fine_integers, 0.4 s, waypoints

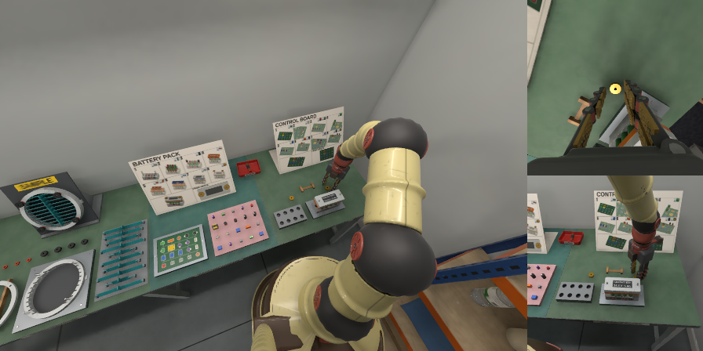R 567 -193 42, 0 0 -100, -64 -77 0, 38. Base. Camera 49 186 938, 55 -3 -83, -5 -100 0
56701,-19341,4155,-29529,10662,-20,3769,0,0,0

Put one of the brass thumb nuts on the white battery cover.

56687,-19493,2493,-29523,10663,38,3370,14,10,0
